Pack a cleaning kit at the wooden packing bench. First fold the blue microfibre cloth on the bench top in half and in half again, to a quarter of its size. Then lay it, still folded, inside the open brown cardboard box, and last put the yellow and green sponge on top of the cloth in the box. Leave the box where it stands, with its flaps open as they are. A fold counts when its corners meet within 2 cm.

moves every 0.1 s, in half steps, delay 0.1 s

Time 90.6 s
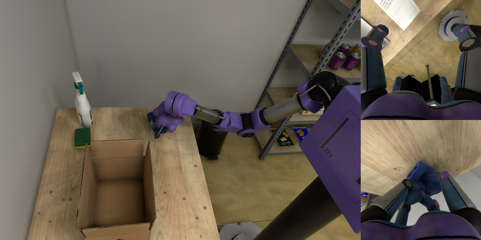C547 R507727455484591539465458584000t500522646i522500679m500477605r483504676 L588661247500600500478500598195t500610679i610500679m500390679r390500679

Rt500506490i507500500r491496502
Rt500507491i507500500r490496503
Ri506500500r488496504
Rt500507492r488497504
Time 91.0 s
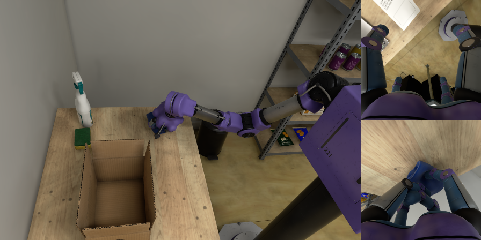C547 R507727455484591538465458584000t500522645i528500679m500476605r479503675 L588661247500600500478500598195t500610679i610500679m500390679r390500679

Rt500507492
Rt500507493
hold
R503484497508500503500t500507492
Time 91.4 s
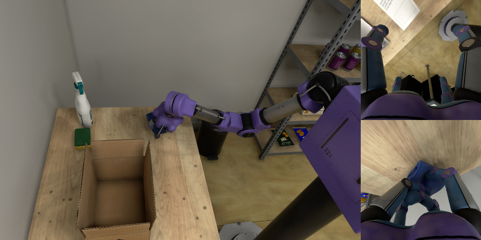C547 R507727455484591538465459584000t500521648i530500678m500476604r472502677 L588661247500600500478500598195t500610679i610500679m500390679r390500679

R507456493519500509500t500507491
R513434482526500514500t500507490
R521424475528500512500
R519442479521500508500t500507490i501500500
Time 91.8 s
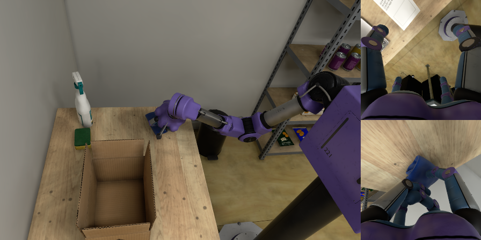C547 R509717453478584550468446577000t500522647i531500679m500476605r468500679 L588661247500600500478500598195t500610679i610500679m500390679r390500679

R510472490511500503500
Rt500507491
Rt500507492
R500500500
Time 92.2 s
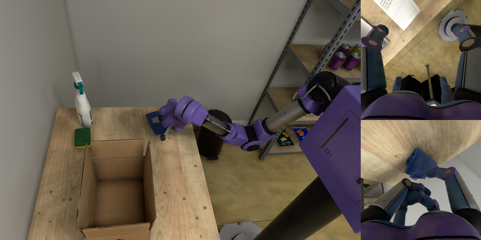C547 R511712451476580556469440573000t500521648i532500679m500476605r468500679 L587661247500600500478500598195t500610679i610500679m500390679r390500679

R496498504491498505500t500507492
R491498511480494511500t500507491
R490496515471492510500t500507490
R490494512469494507500
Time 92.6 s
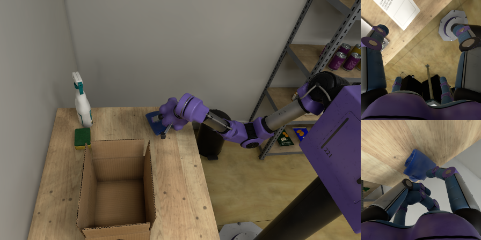C547 R509711452471583548470445578000t500521648i532500679m500476605r468500679 L587661247500600500478500598195t500610679i610500679m500390679r390500679

R490492512467498503500
R492490512466500499500
R494488514465502495500
R494486514464504490500t500507492
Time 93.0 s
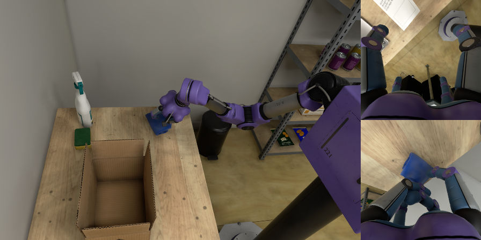C547 R507710454469591528470463588000t500521647i532500679m500476605r468500679 L587661247500600500478500598195t500610679i610500679m500390679r390500679

R495486513462506486500
R495486513464506485500t500507492
R497488514465506480500
R497488514467506479500t500507490
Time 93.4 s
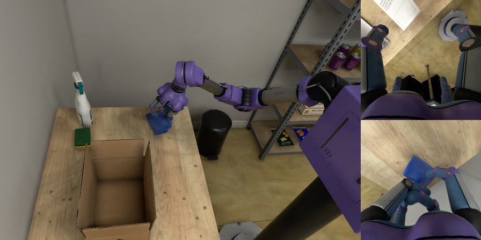C547 R507708456479598505472489595000t500521648i532500679m500476605r468500679 L587661247500600500478500598195t500610679i610500679m500390679r390500679

R498494513468506478500
R498498513468504478500
R498520513474500478500
R497546511484494477500
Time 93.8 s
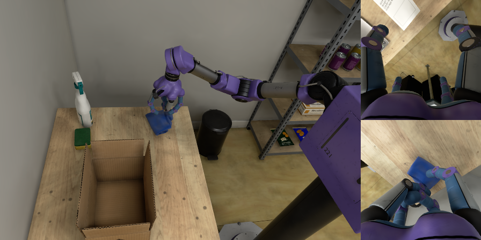C547 R507707458495598483475515596000t500522647i532500679m500476605r468500679 L587661247500600500478500598195t500610679i610500679m500390679r390500679

R498562504498492483500t500507492
R499564499510494493500
R503554497518496502500t500507492
R502542496520496506500t500507491
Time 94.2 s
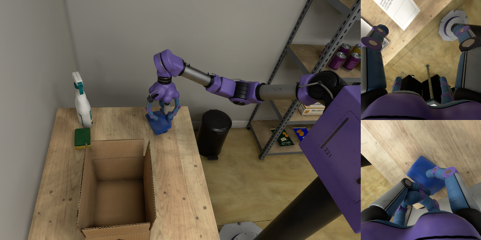C547 R507719458506598482473518594000t500521648i532500679m500476605r468500679 L588661247500600500478500598195t500610679i610500679m500390679r390500679

R500524497515498505500t500507490
R500508500508500503500
hold
hold
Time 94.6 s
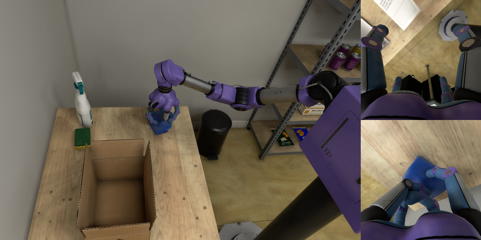C547 R507724458503600491471509595000t500522647i532500679m500476605r468500679 L587661247500600500478500598195t500610679i610500679m500390679r390500679

hold
Rt500507492i493500501r507500501
hold
Rt500507492
Rt500507491i493500500r507500500
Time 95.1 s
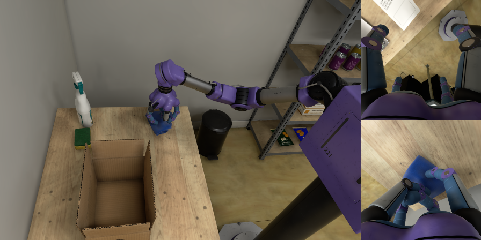C547 R507724458503600491471509595000t500521648i527500680m500476605r473500680 L587661247500600500478500598195t500610679i610500679m500390679r390500679

Rt500507490i493500500r507500500
Ri493500500r507500500
Ri493500500r507500500
Ri492500499r509500498
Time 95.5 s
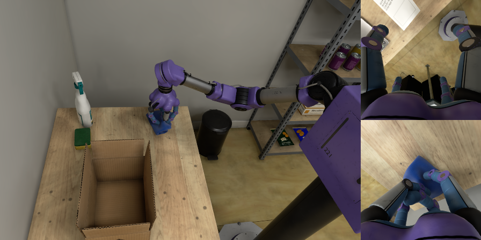C547 R507724458503600491471509595000t500522647i521500681m500476605r479500681 L587661247500600500478500598195t500610679i610500679m500390679r390500679

Ri490500497r510500497
Rt500506492i489500496r512500496
Ri488500495r512500495
Rt500507492r512500495
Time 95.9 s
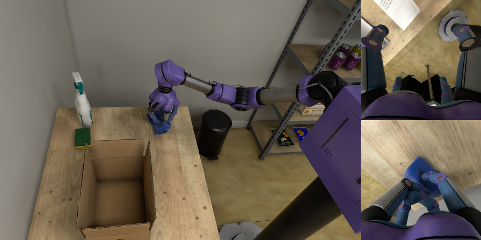C547 R507724458503600491471509595000t500521647i517500681m500476605r483500681 L587661247500600500478500598195t500610679i610500679m500390679r390500679

R500498500497500500500t500507490
R496480501490500498500t500506491
R489460502480502496500
R479448504476502498500t500506490
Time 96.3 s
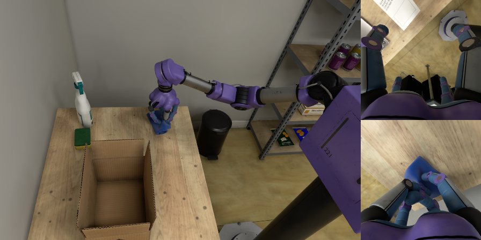C547 R507721458503599487471514595000t500522645i516500681m500476605r484500681 L587661247500600500478500598195t500610679i610500679m500390679r390500679

R473448503476502498500t500507491
R482466501485500498500
R493486501494500500500t500506493
Rt500506493
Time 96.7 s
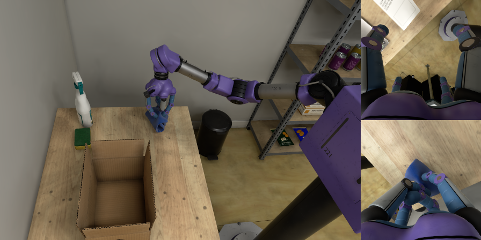C547 R503712458505596473473527592000t500522646i516500681m500476604r484500681 L587661247500600500478500598195t500610679i610500679m500390679r390500679

hold
Rt500507490
hold
hold
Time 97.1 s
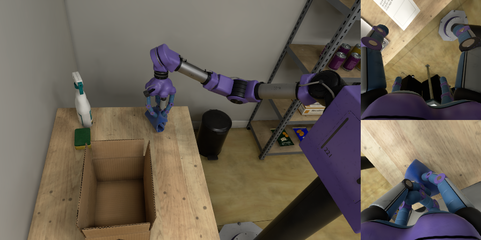C547 R502712458505596473473527592000t500522645i516500681m500476605r484500681 L587661247500600500478500598195t500610679i610500679m500390679r390500679

Rt500506490
Rt500506491
Rt500506492
hold
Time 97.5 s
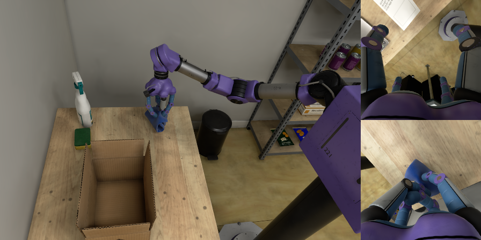C547 R502712458504596473473527592000t500522645i516500681m500476604r484500681 L587661247500600500478500598195t500610679i610500679m500390679r390500679

Rt500507493
hold
Rt500507490
Rt500506491
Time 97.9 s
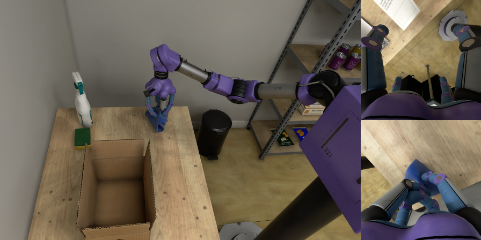C547 R502712458504596473473527592000t500522646i516500681m500477605r484500681 L587661247500600500478500598195t500610679i610500679m500390679r390500679

Rt500506491
Rt500506490
R486498494501500501500t500506491
R455498481507502502500t500506492
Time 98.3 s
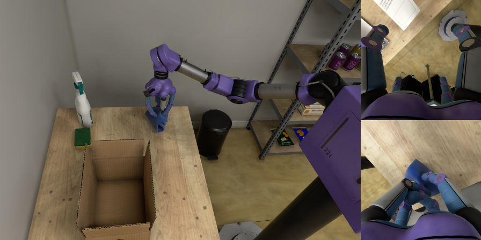C547 R502712458504596473473527592000t500522644i516500681m500476604r484500681 L587661247500600500478500598195t500610679i610500679m500390679r390500679

R429498471510502502500
R423504465513500502500t500507493
R429510468514498500500
R439518470515498502500t500507490
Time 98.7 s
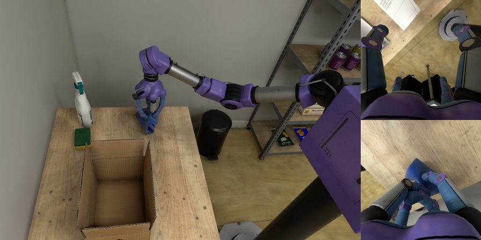C547 R488713453504598479473521594000t500522646i516500681m500476605r484500681 L588661247500600500478500598195t500610679i610500679m500390679r390500679

R446524471515500502500t500506491
R453532476515500505500t500506491
R461536479517498506500t500506490m500499505
R469536482517498506500t500506491
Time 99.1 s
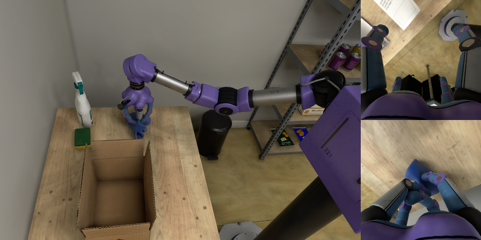C547 R477719448504599489472512595000t500522645i516500681m500476604r484500681 L587661247500600500478500598195t500610679i610500679m500390679r390500679

R479528487515498508500t500506492
R490516495510500505500t500506493
Rt500506493
hold
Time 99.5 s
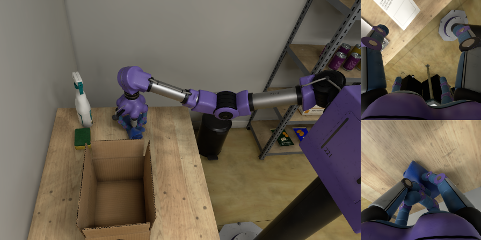C547 R474723446502600497471503596000t500522645i516500681m500476604r484500681 L588661247500600500478500598195t500610679i610500679m500390679r390500679

R500502500t500507490
Rt500506490i507500500r493500500
hold
Rt500506491i507500500
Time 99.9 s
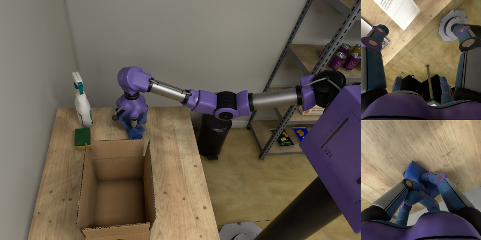C547 R474723446501600497471503596000t500522644i519500681m500476604r482500681 L588661247500600500478500598195t500610679i610500679m500390679r390500679

Rt500506492i507500500r493500500
Rt500506493i507500500r493500500
Ri507500500r493500500
Rt500506493i505500499r493500500
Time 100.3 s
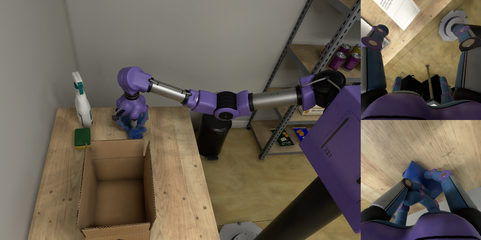C547 R474723446501600497471503596000t500522645i528500681m500476604r475500680 L587661247500600500478500598195t500610679i610500679m500390679r390500679

Rt500506493i502500498r496500499
Rt500506494i500500498
Rr499500499
hold
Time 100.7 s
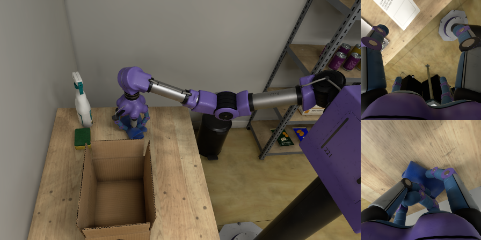C547 R474723446501600497471503596000t500521647i530500679m500476604r471500679 L587661247500600500478500598195t500610679i610500679m500390679r390500679

Rt500507491
Rt500507490
R500498500
R503484497508500503500t500506491
R507464493518498508500t500506492
R510452485524494511500t500506493
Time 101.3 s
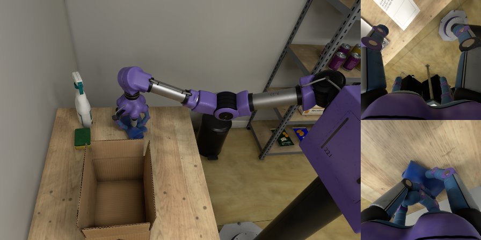C547 R474721446500600501471498596000t500522646i530500679m500476604r471500679 L587661247500600500478500598195t500610679i610500679m500390679r390500679

R515448481525492509500
R519448474522490506500
R522446465520488506500
R516462474514490503500t500507491
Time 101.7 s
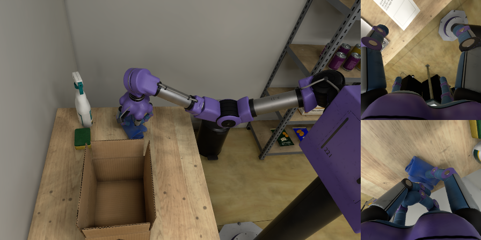C547 R477710441492598517466481592000t500522647i530500679m500476604r471500679 L587661247500600500478500598195t500610679i610500679m500390679r390500679

R507484490507496502500t500507490
R500498500
Rt500506491
Rt500506492i495500500r505500500
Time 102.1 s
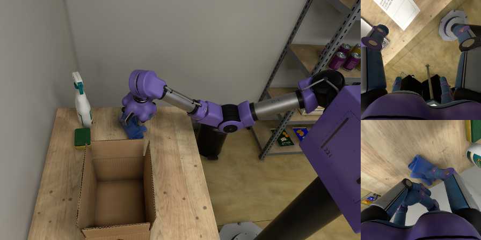C547 R479706439489597522463476590000t500522646i530500679m500476604r471500679 L587661247500600500478500598195t500610679i610500679m500390679r390500679

Rt500506493
Rt500506493r504500500
hold
hold
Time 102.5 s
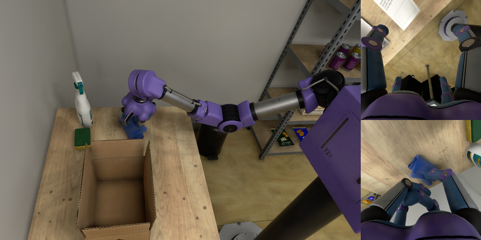C547 R479706439490597522463476590000t500521647i525500679m500476604r475500679 L587661247500600500478500598195t500610679i610500679m500390679r390500679

Rt500507491
Rt500507490
hold
Rt500506491
Rt500506492
Rt500506493
Rt500506493
hold
R500500503
R502504531497502497500t500507491
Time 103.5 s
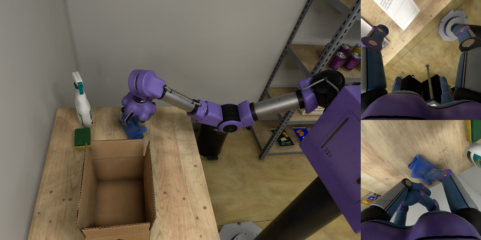C547 R479706439490597522463476590000t500522647i525500679m500476604r475500679 L587661247500600500478500598195t500610679i610500679m500390679r390500679

R505510569492504494500t500507490
R505518594488506492500
R505524596486506494500t500506491
R504534586487506495500t500506492
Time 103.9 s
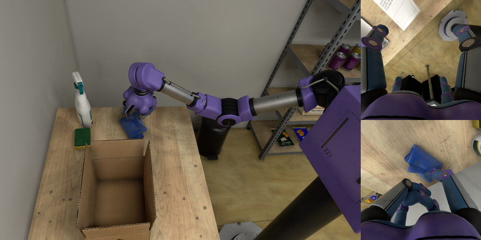C547 R480709454494599516465483592000t500522646i525500679m500476604r475500679 L587661247500600500478500598195t500610679i610500679m500390679r390500679

R502544575489506497500t500506493
R498552557489504497500t500506493
R497554538487502498500t500506493
R498550521487500498500
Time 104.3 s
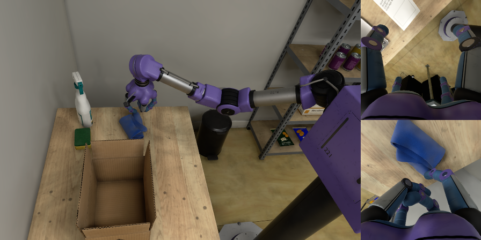C547 R480719468498600507468492595000t500521647i525500679m500476604r475500679 L587661247500600500478500598195t500610679i610500679m500390679r390500679

R498544510489500497500t500507491
R499536501490500498500t500507490
R500528500490500498500
R501518501t500506491
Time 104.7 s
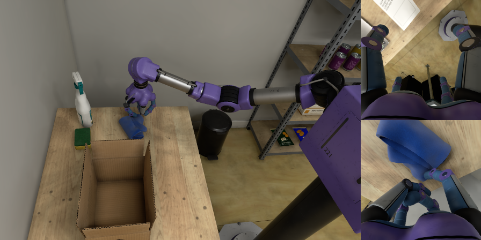C547 R480728469501600499468501595000t500522646i525500679m500476604r475500679 L587661247500600500478500598195t500610679i610500679m500390679r390500679

Rt500506492
Rt500506493
Rt500506493
Ri493500500r507500500
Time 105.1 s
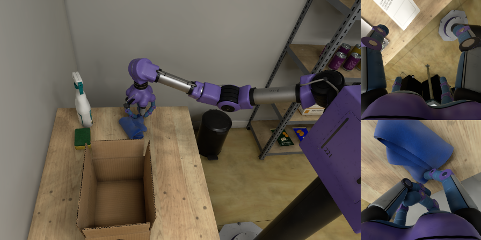C547 R480729469501600497468503595000t500521647i525500679m500476603r475500679 L588661247500600500478500598195t500610679i610500679m500390679r390500679

R500502500
Rt500507491i493500500r507500500
Rt500507490i493500499r507500499
Ri493500499r507500499
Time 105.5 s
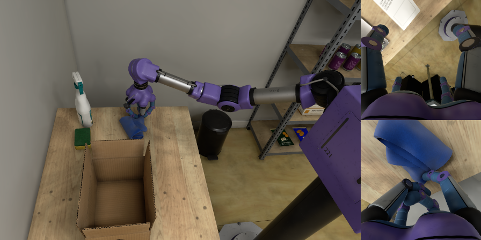C547 R480729469501600497468503595000t500522646i518500679m500476604r482500679 L587661247500600500478500598195t500610679i610500679m500390679r390500679

Rt500506491i493500499r508500499
Rt500506492i492500498r509500498
Rt500506493i492500498r508500497
hold
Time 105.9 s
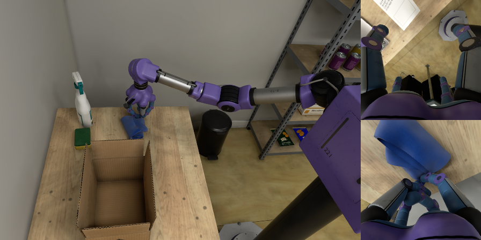C547 R480729469501600497468503595000t500522646i511500678m500476604r489500679 L587661247500600500478500598195t500610679i610500679m500390679r390500679

Rt500506490i494500497
Rt500506491
Rt500506491
Rt500506491
R500500500t500506491
R501484499496500498500t500506492
R504462499493500498500t500506493
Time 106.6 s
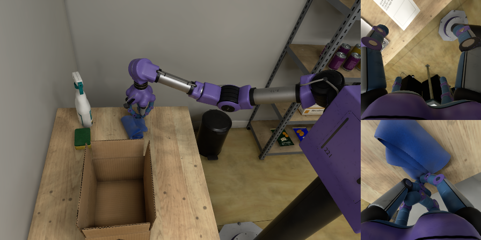C547 R480729469501600497468503595000t500522644i511500678m500476603r489500679 L587661247500600500478500598195t500610679i610500679m500390679r390500679

R503442497492500497500t500506493
R502436493490500495500
R500432489489500497500t500506490
R502430485489500497500t500506491
